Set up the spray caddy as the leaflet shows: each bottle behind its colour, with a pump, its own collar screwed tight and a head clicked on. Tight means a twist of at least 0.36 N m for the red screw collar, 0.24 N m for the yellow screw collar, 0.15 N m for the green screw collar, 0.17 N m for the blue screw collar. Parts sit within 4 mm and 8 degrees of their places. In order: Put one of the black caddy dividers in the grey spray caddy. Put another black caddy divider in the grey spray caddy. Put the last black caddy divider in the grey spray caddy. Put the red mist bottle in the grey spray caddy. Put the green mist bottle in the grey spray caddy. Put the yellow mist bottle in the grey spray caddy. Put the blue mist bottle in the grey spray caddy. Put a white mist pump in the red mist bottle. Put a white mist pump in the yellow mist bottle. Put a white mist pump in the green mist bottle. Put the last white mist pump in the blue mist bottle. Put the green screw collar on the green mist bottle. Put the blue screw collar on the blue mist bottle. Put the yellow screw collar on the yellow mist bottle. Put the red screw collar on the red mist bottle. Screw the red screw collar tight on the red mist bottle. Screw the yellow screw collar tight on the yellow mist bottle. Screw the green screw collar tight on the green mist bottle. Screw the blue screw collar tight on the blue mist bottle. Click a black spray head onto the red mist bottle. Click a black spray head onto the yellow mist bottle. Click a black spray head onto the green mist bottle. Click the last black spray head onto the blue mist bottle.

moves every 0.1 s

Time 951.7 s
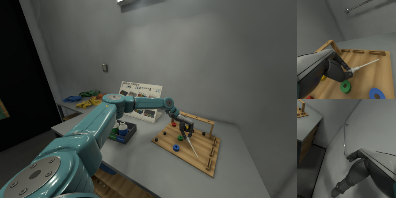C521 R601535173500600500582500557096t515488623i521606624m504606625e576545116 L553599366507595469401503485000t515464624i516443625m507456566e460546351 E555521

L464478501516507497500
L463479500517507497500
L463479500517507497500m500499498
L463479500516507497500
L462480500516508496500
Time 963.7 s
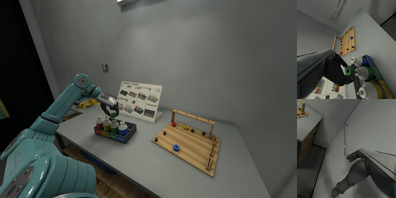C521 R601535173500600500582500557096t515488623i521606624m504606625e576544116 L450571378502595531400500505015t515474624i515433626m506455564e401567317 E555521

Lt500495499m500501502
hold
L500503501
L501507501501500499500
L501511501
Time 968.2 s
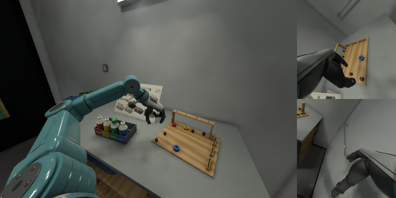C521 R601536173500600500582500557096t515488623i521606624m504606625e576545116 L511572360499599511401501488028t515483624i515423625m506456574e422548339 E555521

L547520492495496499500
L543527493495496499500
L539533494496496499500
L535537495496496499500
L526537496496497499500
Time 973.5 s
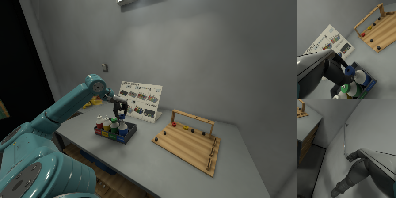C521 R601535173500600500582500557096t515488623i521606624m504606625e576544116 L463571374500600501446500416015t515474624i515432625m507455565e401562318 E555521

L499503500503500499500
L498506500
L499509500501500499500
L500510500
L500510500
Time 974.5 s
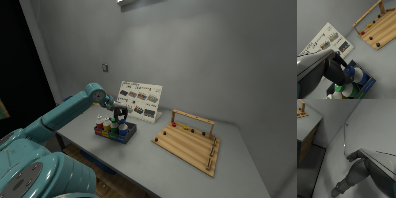C521 R601535173500600500582500557096t515488623i521606624m504606625e576544116 L463579374501600503446503416015t515474624i515432626m507455565e398564313 E555521

Lt501494499i501508498
L500501500t501495499i501506498
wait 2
Lt500497500i500503500
Lt500499500i500500501
Lt500501500i500499500
Lt500502500i500499500
Lt500503500i500498500
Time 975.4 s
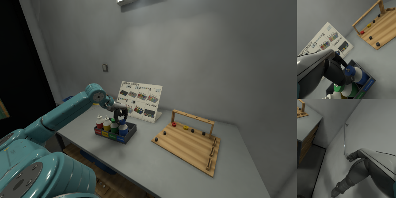C521 R601535173500600500582500557096t515488623i521606624m504606625e576544116 L463580374501600503446503416018t515476624i515431625m507455566e398564312 E555521

Lt500503500i500497500
Lt500506500i500493500m500501503
Lm500501505
Li500495500m500500506
Lm500500505
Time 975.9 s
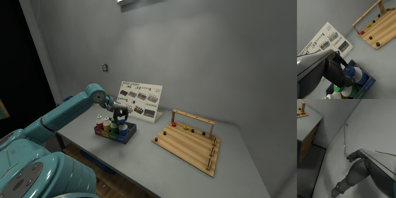C521 R601535173500600500582500557096t515488623i521606624m504606625e576544116 L463580374501600503446503416027t514482624i515424625m507456571e398564312 E555521

Lt501501500m500500504
hold
L500494500
L500482500e504498508
L506477501500498499500e506495513
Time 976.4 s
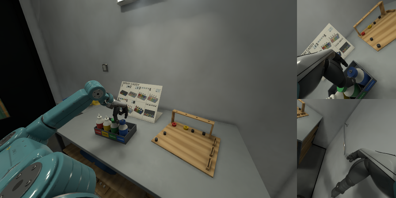C521 R601535173500600500582500557096t515488623i521606624m504606625e576545116 L463575374501600504446504416028t515483624i515423625m507456574e399564314 E555521

L517482504500495497500e509493517
L529494507499491495500
L540505509499488493500
L546513510499486492500
L548515510500485491500
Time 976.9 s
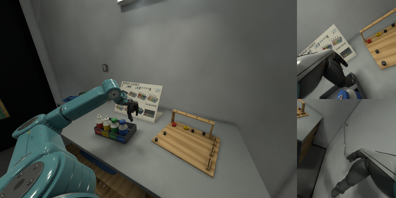C521 R601535173500600500582500557096t515488623i521606624m504606625e576544116 L482575378512599503465507407028t515483624i515423625m507456574e405558325 E555521

L548515510500485490500
L548515510500485490500
L548515511499485490500
L548515511499486491500
L548515510500486491500
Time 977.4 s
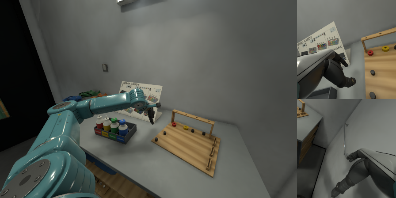C521 R601535173500600500582500557096t515488623i521606624m504606625e576544116 L509583384527596507493509401028t515483624i515423625m507456574e421550339 E555521

L548515510500485491500
L548515510500485490500e546487522
L548515509500485490500e550489518
L548514510500485490500
L548516510499485491500
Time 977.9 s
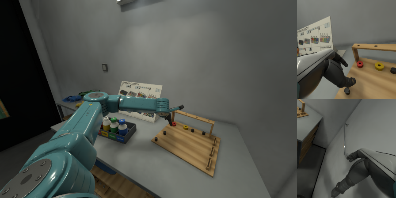C521 R600534172500600500582500557096t515488623i521606624m504606625e576544116 L536591389540590515522506403028t515483624i515423625m507456574e446543349 E555521

L548515510499485491500
L547515509499485491500
L542513508500487492500
L533510506500490493500
L520506504500494495500
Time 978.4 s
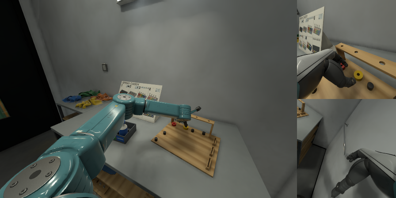C521 R600534172500600500582500557096t515488623i521606624m504606625e576544116 L556597394548585523544501410028t515483624i515423625m507456574e473546350 E555521

L508502502500497498500
hold
L500500500
hold
L502504501
L506510502501501500500e507501498
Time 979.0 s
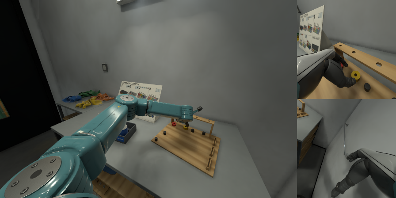C521 R601534172500600500582500557096t515488623i521606624m504606625e576544116 L559598394548584525546500411028t515483624i515423625m507456574e476547350 E555521

L509515503
L509516504
L508515504
L507511503
L504506502
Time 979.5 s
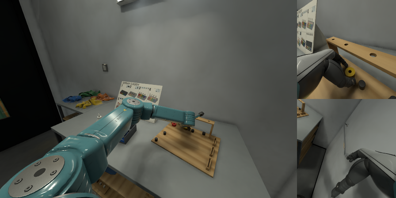C521 R601535173500600500582500557096t515488623i521606624m504606625e576544116 L564606396549584525545500411028t515483624i515423625m507456574e482550349 E555521

hold
L500501500
Lt500497500i500503500
Lt500495500i500505500
Li500505500
Lt499495500i500506500
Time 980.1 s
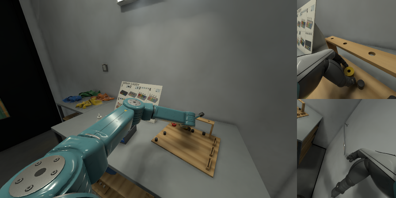C521 R601535173500600500582500557096t515488623i521606624m504606625e576544116 L564607397549584525545500411023t516480625i515427625m507456574e483551349 E555521

Lt499495500i500506500
Li500506500
Lt499495500i500506500
Lt499494500i500506500
Lt499498500i500502500
Lt500494498i501505498
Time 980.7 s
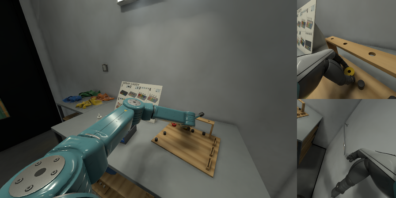C521 R601535173500600500582500557096t515488623i521606624m504606625e576544116 L564607397549584525545500411016t516477625i515434626m507456574e483551349 E555521

Lt500490497i502510497m500500497
L499500500t500486496i502512496
L494492497t500488498i501509498m500500497
L488484494t499493499i500506499m500500497
L479482490t500495499i500505499m500500497
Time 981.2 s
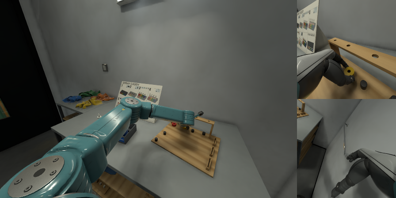C521 R601535173500600500582500557096t515488623i521606624m504606625e576544116 L561604395549584525545501411015t515476624i515435626m507456570e479549349 E555521

L472483487m500500497e468489505
L468480488500502500500t501494499i501507498m500500497e463488504
L467473491500504500500t501493499i501508498m500500497
L466466495499505500500t501491499i501509498m500500497
L465462498499506501500t501490498m500500497
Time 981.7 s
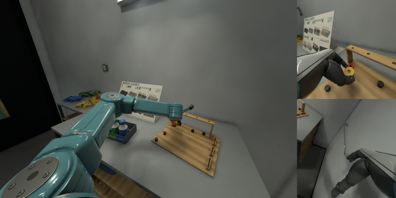C521 R601535173500600500582500557096t515488623i521606624m504606625e576544116 L546593390550583524542501409016t515476624i515435625m507456566e459544351 E555521

L462462499500507501500t501488497i502510497
L459465498500507500500t501488497i502512496m500499498
L455471498499507500500
L452479498499507500500
L449487498500506500500
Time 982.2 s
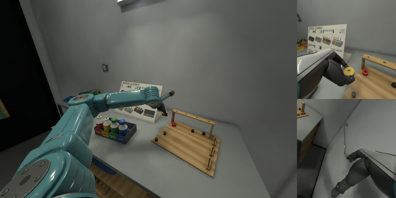C521 R601535173500600500582500557096t515488623i521606624m504606625e576544116 L521574389552584516529500404015t516476624i515435625m507455563e432545345 E555521

L448493498500506500500
L447498498500506500500e455521469
L446499498500507500500e460524466
L446500498500507500500e463523464
L447500498500506500500e469521464
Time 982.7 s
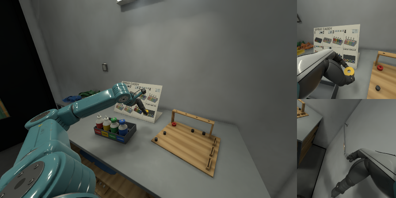C521 R601535172500600500582500557096t515488623i521606624m504606625e576544116 L492571387554583510517501401015t516476624i515435625m507455563e408556328 E555521

L447501497499506501500e473520464
L447501497499506501500e478519465
L446499498500506500500e483518467
L446497498500507500500e486514470
L446495498500507500500e490510476
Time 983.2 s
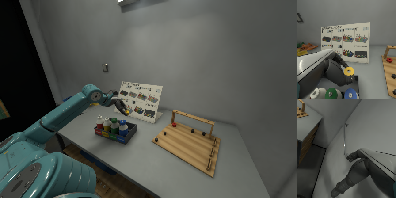C521 R601536173500600500582500557096t515488623i521606624m504606625e576545116 L464572386555583504506501400015t516476624i515435625m507455563e397567310 E555521

L447493498500506501500e494508483
L449489498500506501500e496504489
L452490497500506500500e497500493
L465502498500505500500e498503493
L481513500e499507492
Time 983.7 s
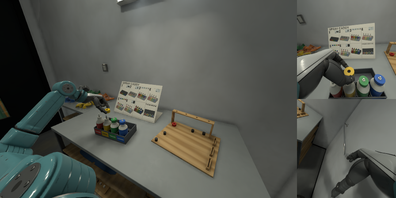C521 R601535173500600500582500557096t515488623i521606624m504606625e576544116 L439567384555583498496501400015t516476624i515435625m507455563e394569303 E555521

L493512500
Lt501490498i501509498
L500501500499500501500t501493499i501506499
Lt501495499i501505499m500500501
Lm499501502
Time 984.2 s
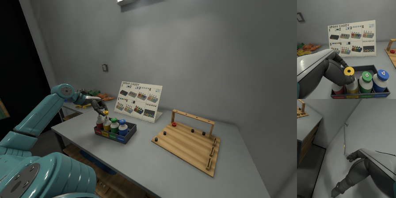C521 R601535173500600500582500557096t515488623i521606624m504606625e576544116 L436571384555584497494500400016t516476624i515435625m507455563e394570302 E555521

hold
L502504499501500500500m500501502
L503509498502500500500
L501511499
L500512500
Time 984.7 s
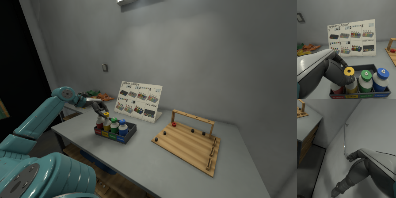C521 R601535173500600500582500557096t515488623i521606624m504606625e576544116 L437574384554584498494502400015t516476624i515435625m507456565e394572300 E555521

L500511500
L500510500
L500509500
L500508500
hold
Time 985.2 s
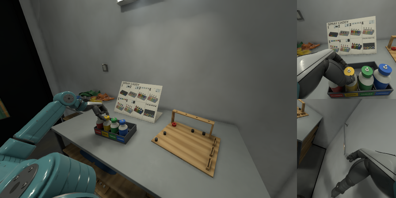C521 R601535173500600500582500557096t515488623i521606624m504606625e576544116 L437580384555584498494502400015t516476624i515435625m507456565e394574298 E555521

hold
Lt500493499i500507499
Lt500494499i500505499
Lt500496499i500504499
L500501500t500499500i500501500
Lt500501500i501500500
Lt500501500i500499500
Lt500502500i500498500
Lt500503500i500497500
Lt500506500i500493500m500500501
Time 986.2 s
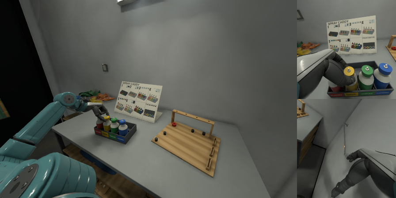C521 R601535173500600500582500557096t515488623i521606624m504606625e576544116 L436580384554584498494502400020t516479624i515431626m507456566e394574298 E555521

Lt499506500i500491500m500500505
Lt499503500m500500506
Lm499500506
Lm499500504
hold
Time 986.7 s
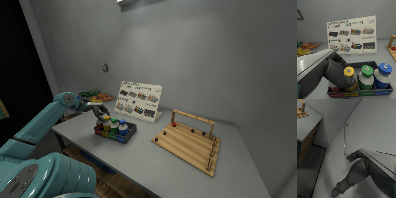C521 R601535173500600500582500557096t515488623i521606624m504606625e576544116 L437580384555584498494502400028t515483624i515423626m506456573e394574298 E555521

L499498500
L496488500m500500501
L494476500e500492508
L498471501500498500500
L506474503500496501500
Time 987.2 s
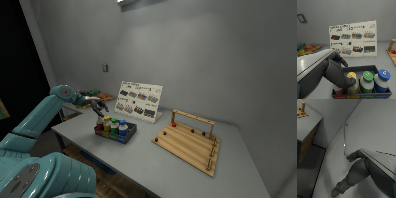C521 R601535173500600500582500557096t515488623i521606624m504606625e576545116 L435572384555584499496502400028t515483624i515423626m506457574e394571301 E555521

L525489505499492502500
L543505508498488503500e502491511
L552513509498486503500e505491517
Re500499501 L554514509498486503500e508488523
Re500499500 L554514508498486503500e512485530
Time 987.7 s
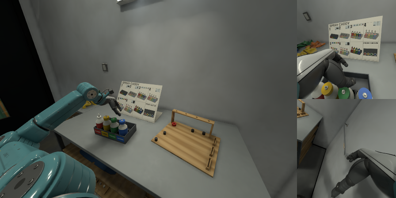C521 R601535172500600500582500557096t515488623i521606624m504606625e576544116 L459573389548587508519499402028t515483624i515423626m506457574e396564309 E555521

L553514508499486503500e517481536
Re499501500 L553515509498485503500e524480541
L554514509498485503500e532479545
L553513509499486502500e540477545
L553514509498486503500
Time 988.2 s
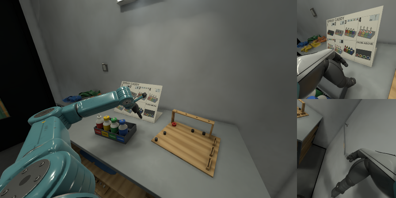C521 R601535173500600500582500557096t515488623i521606624m504606625e576544116 L488581394540590517544497410028t515483624i515423626m506457574e411553331 E555521

L554514509498485503500
L554514509498485503500
L554514509499486503500e567483530
L554514509499486503500
L553512509499486503500
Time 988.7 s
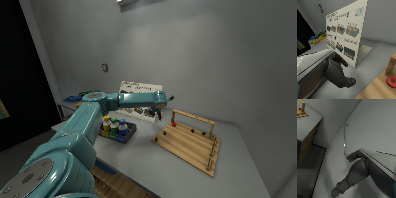C521 R601535173500600500582500557096t515488623i521606624m504606625e576544116 L514588399530593523565498424028t515483624i515423626m506457574e445544349 E555521

L554514509498486503500
L554514509498486503500
L552514508499487503500
L543511506499489502500e567504485
L532507505499492501500
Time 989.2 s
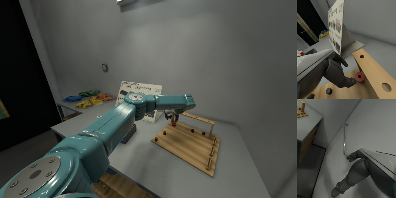C521 R601535173500600500582500557096t515488623i521606624m504606625e576544116 L540596403518595525582500443028t515483624i515423626m506457574e486544347 E555521

L517503503
hold
L500500501501500500500
hold
L500500500
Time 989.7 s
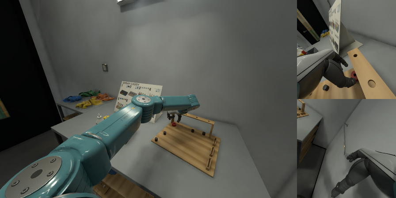C521 R601535173500600500582500557096t515488623i521606624m504606625e576544116 L545597404517595526584500446028t515483624i515423626m506457574e494545344 E555521

L500501501
L501507502
L502515503
L503519504
L503518504
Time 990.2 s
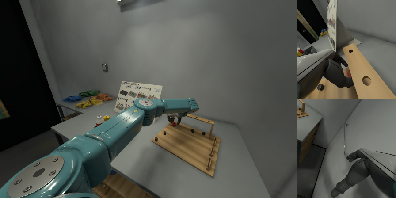C521 R601535173500600500582500557096t515488623i521606624m504606625e576544116 L546603405517595526584500446028t515483624i515423626m506457574e496548343 E555521

L502514503
L502510503
L501506502
hold
hold
Lt500497500i500504500
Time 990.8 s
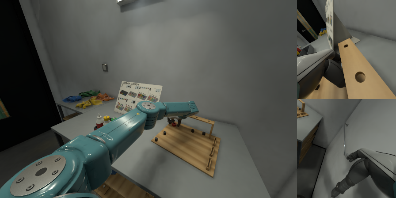C521 R601535173500600500582500557096t515488623i521606624m504606625e576544116 L546607406517595526584500446028t515483624i515423626m506457574e498551342 E555521

Lt500495500i500506500
Li500506500
Lt500496500i500507500
Lt500496500i500507500
Lt500496500i500507500
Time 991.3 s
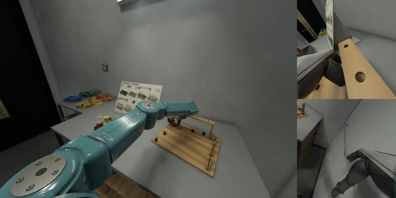C521 R601535173500600500582500557096t515488623i521606624m504606625e576544116 L546607406517595526584500446018t515477625i515432626m506457574e498551342 E555521

Lt500496500i500507499
L500499500t500498500i500505499
L495489499t500493498i501509497m500500498
L487478498500501500500t501489498i502511497m500500497
L470476497500502500500t500493498i501507498m500500497
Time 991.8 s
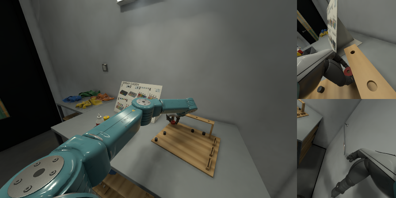C521 R601535173500600500582500557096t515488623i521606624m504606625e576544116 L544602406517595526584500445016t515477624i515435625m506456572e493549345 E555521

L456480495499503500500i500505499m500500497e442483518
L449482493499503500500t500492498i500506498m500500497e437485514
L448482492499503500500t500491498i501508498m500500497
L447482492499503500500t500490498i501509498m500500497
L447481493499503500500t501489498i502510498m500500497
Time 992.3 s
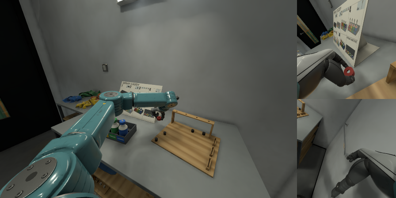C521 R601535173500600500582500557096t515488623i521606624m504606625e576544116 L518592402519595525580500440016t515476624i515434625m506456568e461543351 E555521

L447481493500503501500t501488498i502512497m500500497
L448482493500503501500m500500497
L448482493499503500500m500500497
L448482493499503500500m500499498
L448481493499503501500
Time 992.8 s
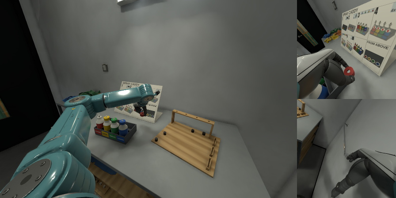C521 R601535173500600500582500557096t515488623i521606624m504606625e576544116 L487580398521595524576500435016t516476624i516434626m506456563e432546345 E555521

L449481493500503501500
L449482493500503500500
Re499500500 L448482493500503500500e466519475
L448482493499503500500
L449482493499502500500
